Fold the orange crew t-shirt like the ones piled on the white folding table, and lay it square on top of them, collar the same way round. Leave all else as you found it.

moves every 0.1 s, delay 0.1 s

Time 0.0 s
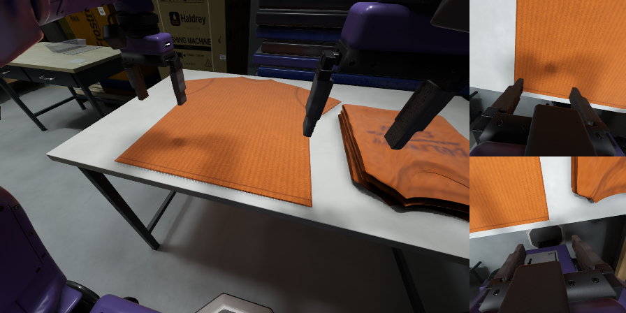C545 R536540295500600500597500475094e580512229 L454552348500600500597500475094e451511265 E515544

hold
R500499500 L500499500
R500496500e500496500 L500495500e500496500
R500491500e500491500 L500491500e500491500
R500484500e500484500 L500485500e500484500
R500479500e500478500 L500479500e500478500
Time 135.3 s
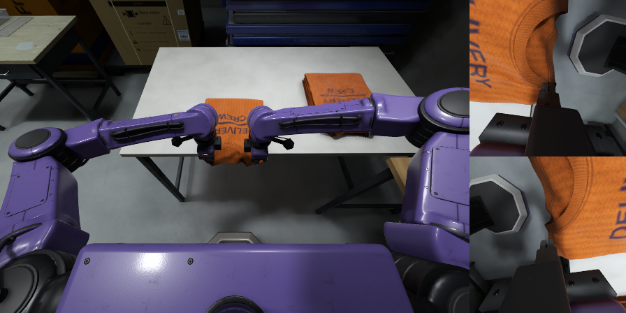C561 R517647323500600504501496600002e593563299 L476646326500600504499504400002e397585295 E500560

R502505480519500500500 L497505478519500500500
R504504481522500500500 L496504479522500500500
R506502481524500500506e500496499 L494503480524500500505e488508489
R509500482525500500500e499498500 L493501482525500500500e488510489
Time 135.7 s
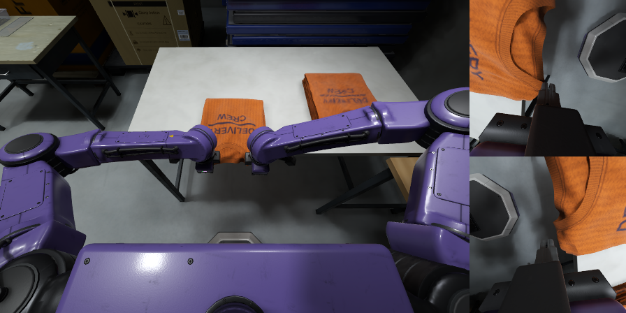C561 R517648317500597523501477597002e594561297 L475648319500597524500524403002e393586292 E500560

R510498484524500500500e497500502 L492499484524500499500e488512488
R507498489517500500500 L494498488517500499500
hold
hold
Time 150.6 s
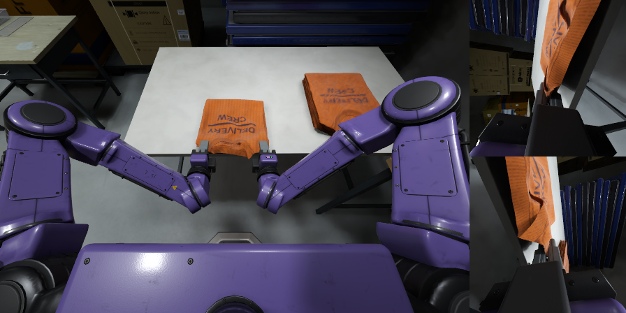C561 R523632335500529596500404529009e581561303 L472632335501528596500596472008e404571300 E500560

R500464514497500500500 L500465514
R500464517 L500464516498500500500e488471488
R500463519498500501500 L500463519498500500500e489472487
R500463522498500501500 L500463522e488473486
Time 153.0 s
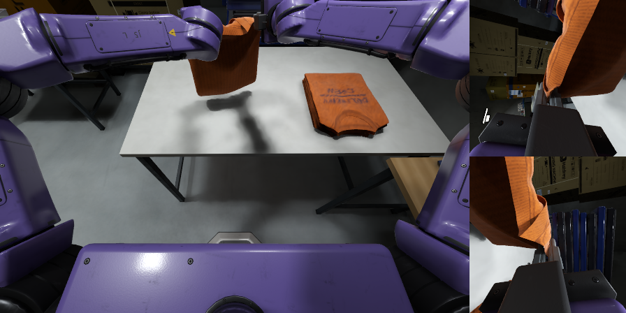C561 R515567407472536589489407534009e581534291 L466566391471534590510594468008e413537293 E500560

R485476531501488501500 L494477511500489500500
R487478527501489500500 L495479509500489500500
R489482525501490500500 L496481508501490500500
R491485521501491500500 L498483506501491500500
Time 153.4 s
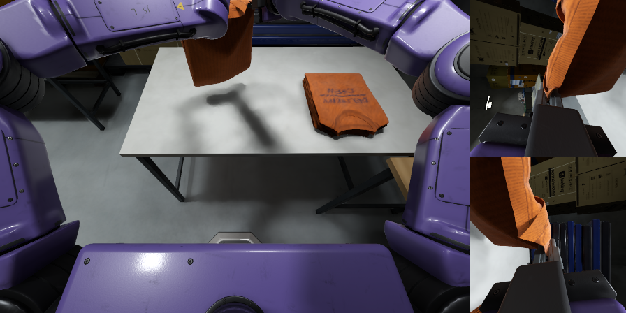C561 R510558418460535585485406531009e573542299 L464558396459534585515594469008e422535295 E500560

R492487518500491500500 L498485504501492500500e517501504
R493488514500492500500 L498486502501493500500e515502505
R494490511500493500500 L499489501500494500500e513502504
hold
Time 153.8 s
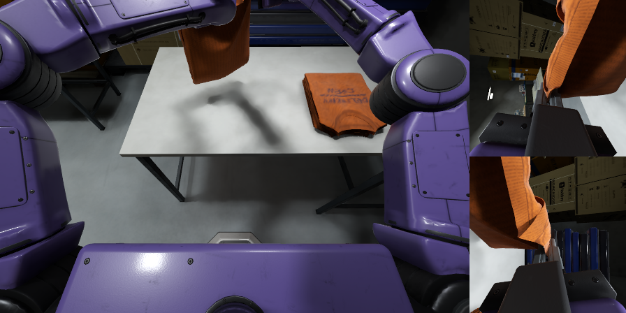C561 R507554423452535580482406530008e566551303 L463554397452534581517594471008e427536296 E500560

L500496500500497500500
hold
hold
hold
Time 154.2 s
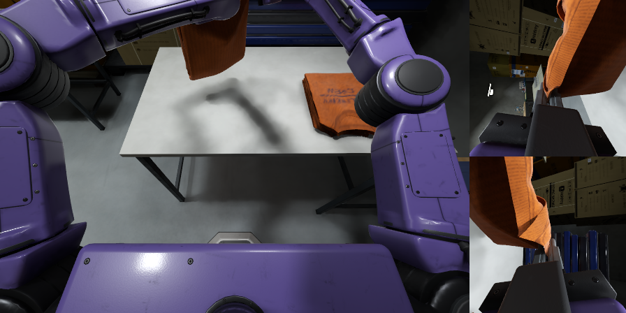C561 R507553424451535580482406530008e564552304 L463553397450534580518594471008e429536296 E500560

hold
hold
hold
hold
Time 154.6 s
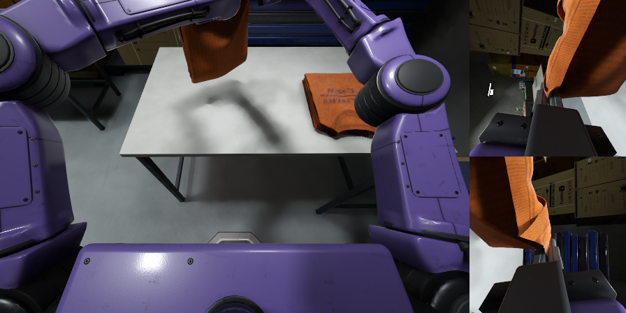C561 R507554424451535580482406530008e564552304 L463553397450534580518594471008e429536296 E500560

hold
hold
hold
hold
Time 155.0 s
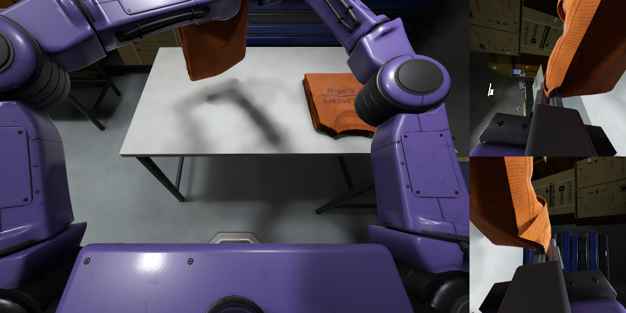C561 R507553424451535580482406530008e564552304 L463553397450534580518594471008e429536296 E500560

hold
hold
hold
hold
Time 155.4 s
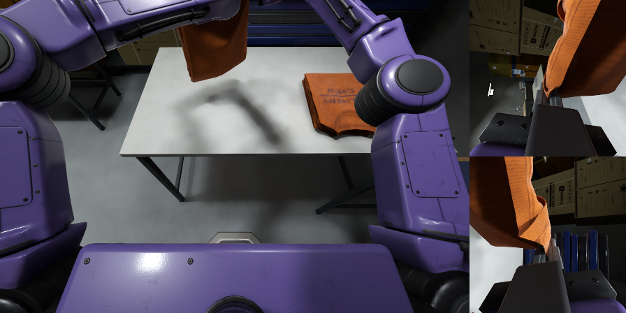C561 R507553424451535580482406530008e564552304 L463553397450534580518594471008e429536296 E500560

hold
hold
B500500495
B500500484
B500500469
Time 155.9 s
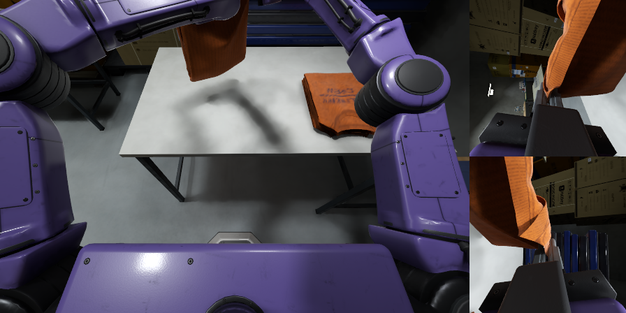C561 R507554424451535580482406530008e564552304 L463553397450534580518594471008e429536296 E500560

R503499500 L503500500 B500500454
R505499500 B500500441
L504499500500501500500 B500500431
R503500499 L503499499 B500500425
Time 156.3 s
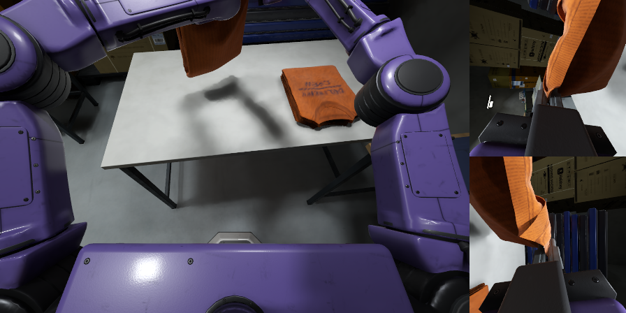C561 R507553424451535580482406530008e562552305 L464553397450534580518594471008e427536294 E500560

B500500422
B500500421
R501499499 B500500423
B500500429
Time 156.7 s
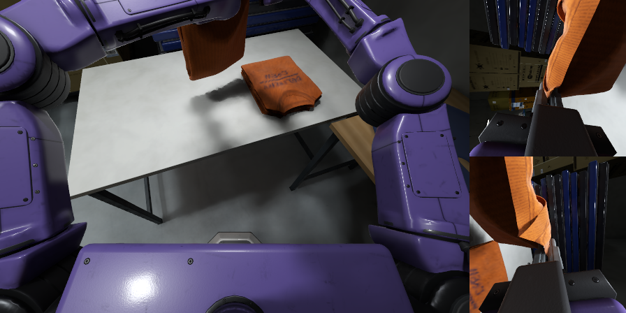C561 R507554424451535580482406530008e562552306 L464553397451534580518594471008e427536294 E500560

R500499499 B500500438
B500500450
R497499499 B500500463
L497500499 B500500478
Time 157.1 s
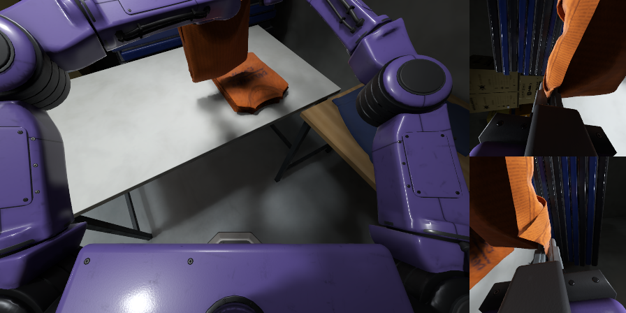C561 R507554424450535580482406529008e564552304 L464553397451534580518594471008e429536296 E500560

R496500500 B502500491
R496500500 L496500500 B510500499
B523500501
L498501503 B538500501
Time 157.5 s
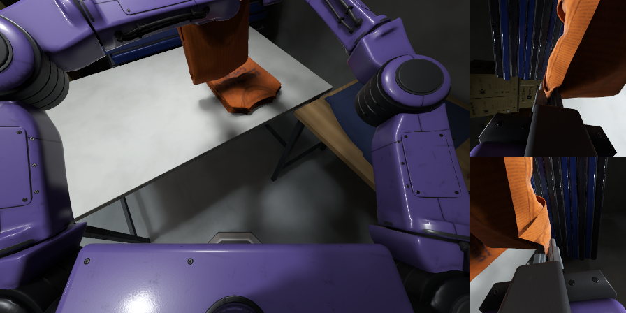C561 R507553425451534580482406529008e564553304 L464552397451534580518594472008e429536296 E500560

B550500500
B559500500
L500501502500499500500 B563500500
B564500500
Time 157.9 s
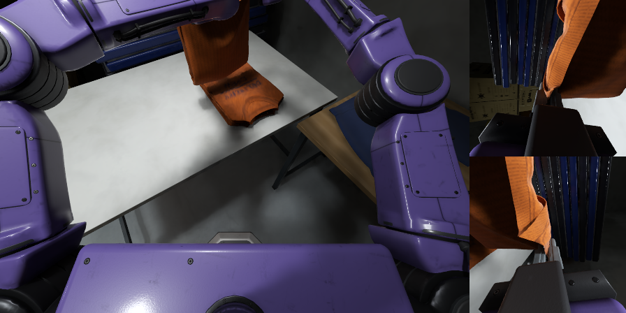C561 R507554424451535580482406530008e564552304 L463553397451534580518594471008e428536296 E500560

B561500500
L500499499 B554500500
B544500500
B532500500
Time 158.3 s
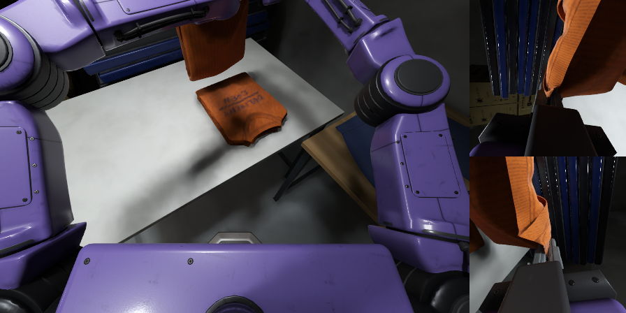C561 R507554424451535580482406530008e564552303 L463553397450534580518594471008e429535295 E500560

B518500500
hold
hold
hold
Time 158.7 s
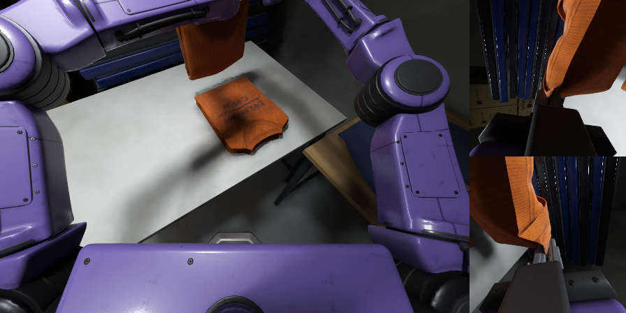C561 R507554424451535580482406530008e564552304 L463553397450534580518594471008e429536296 E500560

hold
hold
hold
E498496
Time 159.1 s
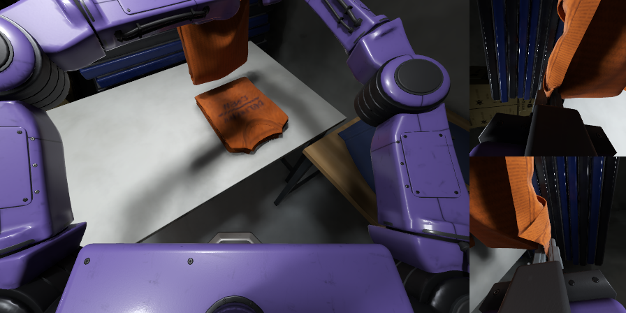C561 R507554424451535580482406530008e564552304 L463553397451534580518594471008e429536296 E500560

E491479
E483459
E480450
E484460
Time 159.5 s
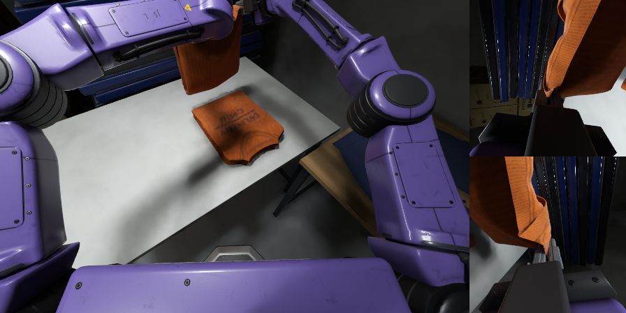C554 R497556423447535577480406528008e560555306 L455555394447534577520594472008e426538291 E497553

hold
hold
hold
hold
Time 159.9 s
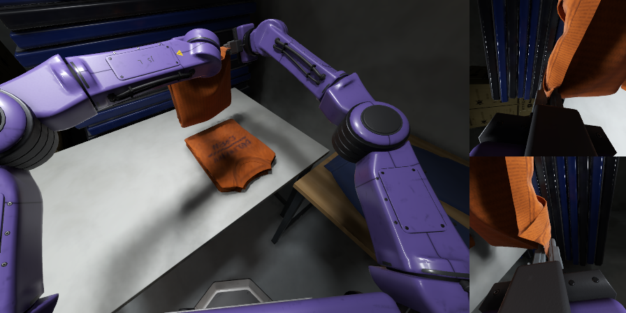C550 R491558422444535575479406528008e557557307 L450557391444534576521594473008e424540288 E495549

hold
hold
hold
hold
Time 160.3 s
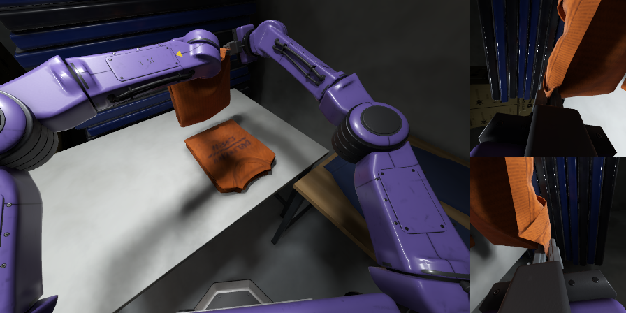C550 R491558422444535575479406528008e557557307 L450557391444534576521594473008e424540288 E495549

hold
hold
hold
hold
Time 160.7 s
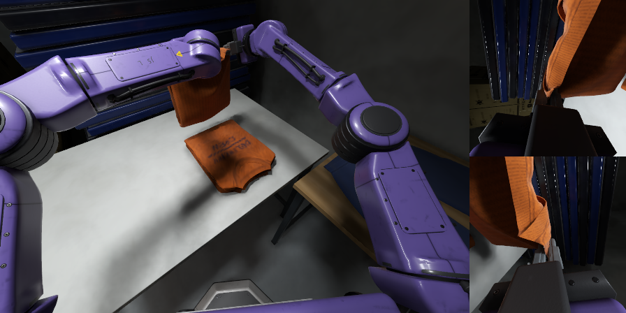C550 R491558422444535575479406528008e557557307 L450557391444534576521594473008e424540288 E495549

hold
hold
R502500501 L501501501
R503501502 L502503502
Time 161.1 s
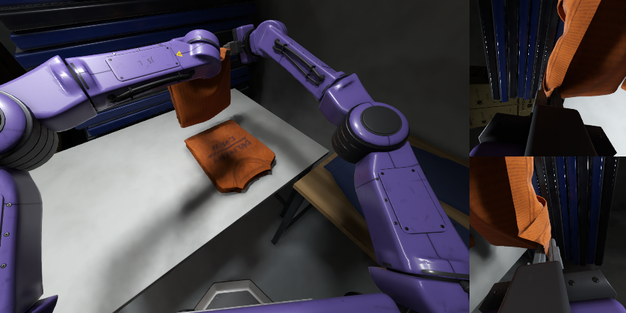C550 R491558422444535575479406528008e557557307 L450557391444534576521594473008e424540288 E495549

R504504502 L503506503500501500500
R503508501 L502509503
R503513500 L500512504
R503516500 L499515504
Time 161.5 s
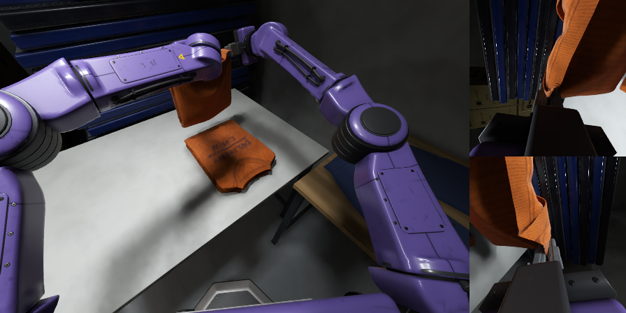C550 R492559423444535575479406528008e558557307 L450559392445534576520594473008e424541288 E495549

R503518500 L498518504
R502519500 L499519504
R501518500 L499518504
R501516500 L499516503
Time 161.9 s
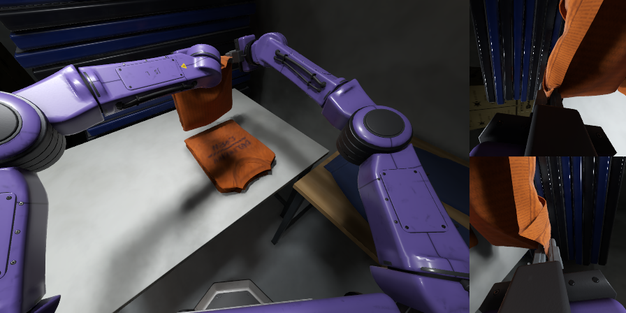C550 R492566423444535575479406528008e561559308 L450566394445534576520594473008e424543290 E495549

R501512500 L499513502
R501509499 L499509501e499505503
L500505500e499505503
hold
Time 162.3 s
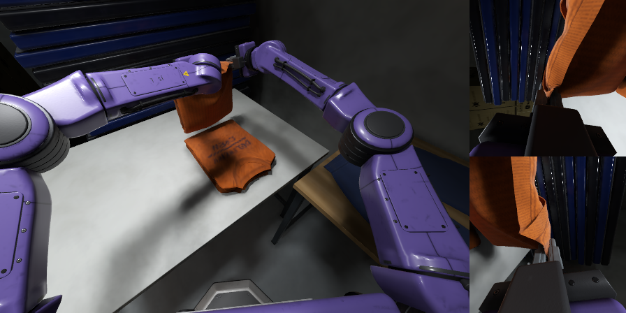C550 R493570423444535575479406528008e563560308 L450569395445534576520594473008e424544290 E495549

hold
hold
hold
hold
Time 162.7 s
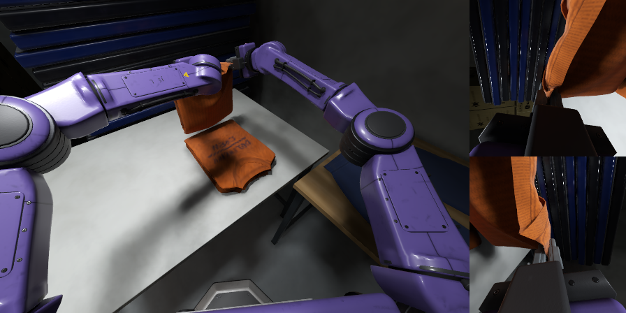C550 R493569423444535575479406528008e563560308 L450569395445534576520594473008e424544291 E495549

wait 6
R498505496 L498505496
R497511492 L497510492
R498513489 L498513489
R500513487 L500513487
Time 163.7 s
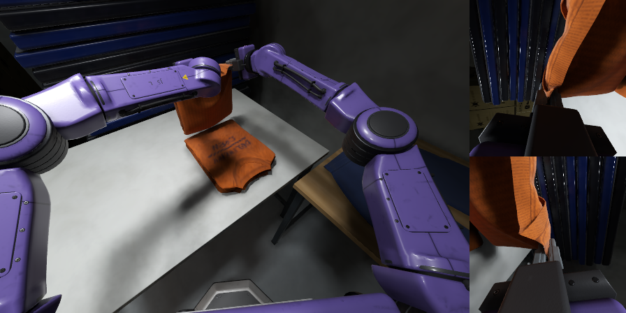C550 R492571422444535576479406528008e564560308 L449571393445534576520594473008e423544290 E495549

R504512485 L504513486
R508514483 L508515484
R512517481 L512518481
R514520478 L515520479e502500501
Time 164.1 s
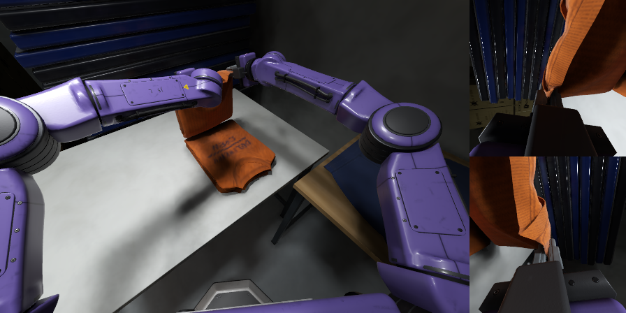C550 R494576417444534576479406528008e572555305 L451576388445534576520594473008e421543289 E495549

R516523476e521476486 L518523476e503501501
R516525474e508463481 L519524474e505501502
R516527473e488451477 L520525473e508500502
R519526474e476449475 L520525473e510500502
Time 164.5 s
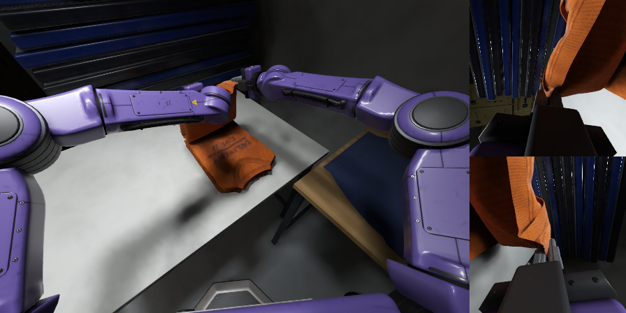C550 R498584409444534575480406527008e575545300 L457584381445534576520594473008e422543290 E495549

R523526475e474457477 L520527472e512500503
R526527476e482470481 L521529471e514501503
R526530474e489479485 L524531470e518502504
R526532473e495485489 L526533470e521503504
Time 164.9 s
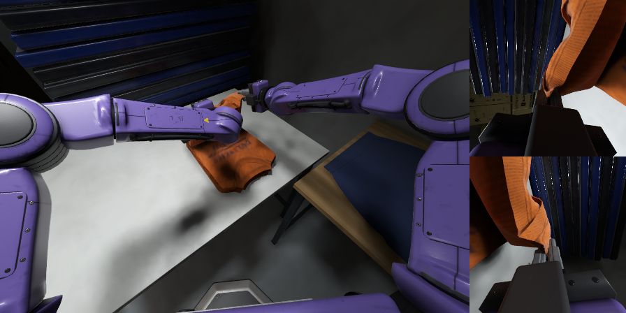C550 R505591402444534575479406528008e569534295 L463592373445534576520594473008e425543290 E495549

R525533472e500490492 L526533469e524504505
R523533472e503494495 L524534470e525505505
R522534473 L523535471e526507505
R522535474 L523536472e528509505
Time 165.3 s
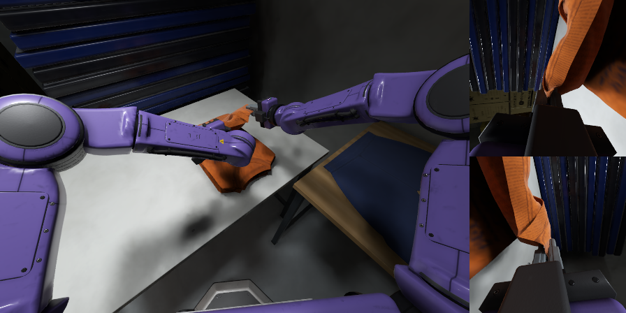C550 R513603392444534576479406528008e568530291 L471604362445534576520594473008e434545292 E495549

R522536475 L523536473e529510504
R522536476 L522536474e530511504
R520535477 L521535476e529512503
R518533478 L519534477e528513503
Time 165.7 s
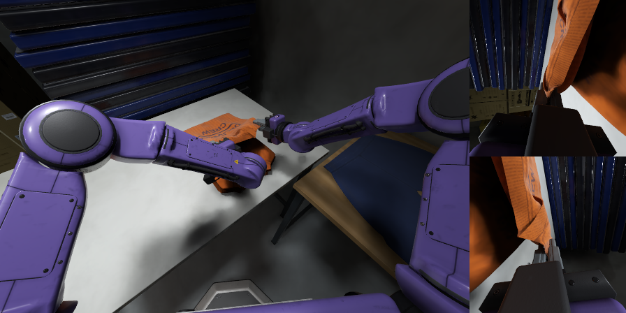C550 R519613385444535575479406528008e570531291 L478614355445534576520594473008e441547293 E495549

R516531480 L517531479e526514502
R514529482 L515528481e523513501
R512525485 L512525484e520513501
R510522487 L510521487e516512501
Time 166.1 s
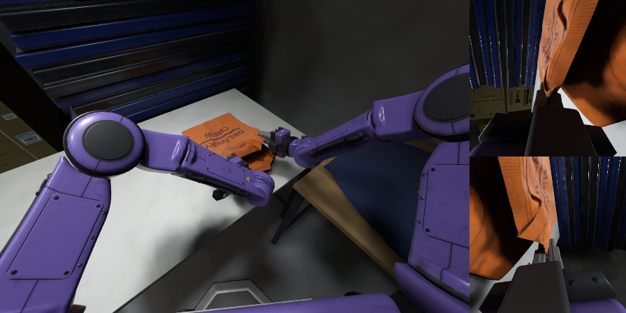C550 R524623379444535575479406528008e573534293 L483624348445534576520594473008e449551294 E495549

R507516490 L507517490
R505511492 L505512493
R503507495 L503507495
hold
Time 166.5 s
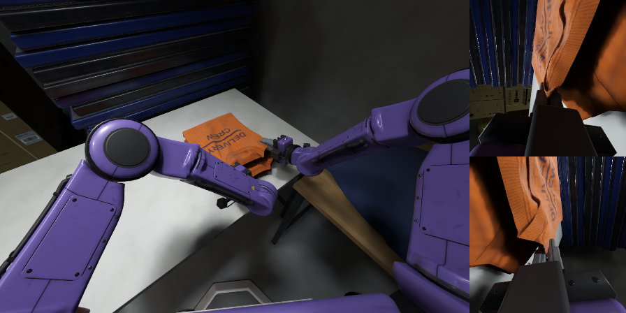C550 R527628376444535575479406528008e574537295 L486629345445534576520594473008e454555294 E495549

hold
hold
R500501499 L501501499
R501502498 L501502498e498507503
R502505496 L502504496e497510504
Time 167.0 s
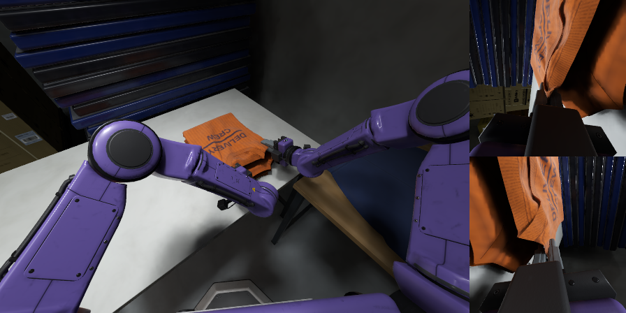C550 R527629375444535575479406528008e575537295 L486630345445534576520594473008e454555294 E495549

R504507495 L503506495e497513505
R504509493 L504508493
R505511492 L504510493
R505512492 L505510493e506509501
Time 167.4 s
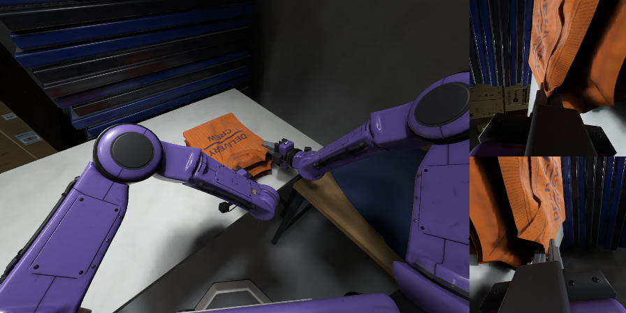C550 R528631374444535575479406528008e575538296 L487632343445534576520594473008e454559295 E495549

R505512493 L504511493e503511502
R504511494 L504510494e500515504
R503509495 L503509495e498514504
R502507496 L502507496
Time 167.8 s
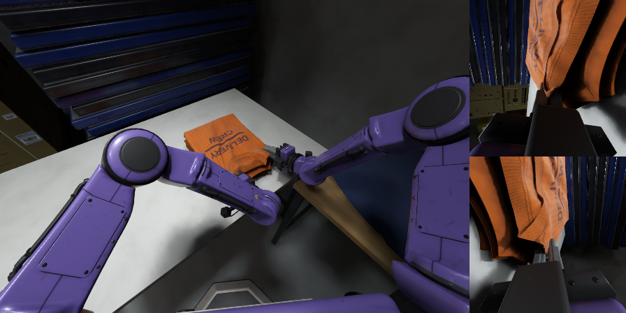C550 R530635372444534575479406528008e576540297 L488636341445534576520594473008e455563296 E495549

R501505497 L502505497
hold
hold
hold
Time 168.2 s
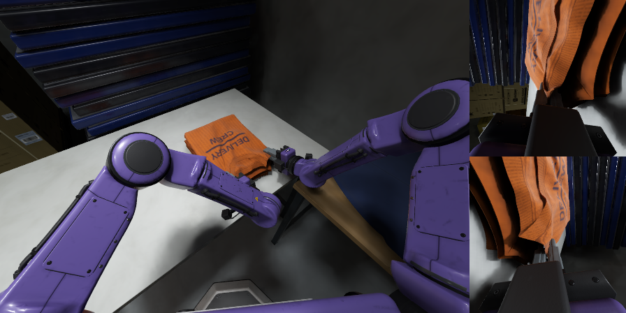C550 R530636371444535575479406528008e576541298 L489637341445533576520594473008e455564296 E495549

hold
L501499500
R501499500 L501498500
R502499501 L502497501
R503499501
R503500502 L502498502
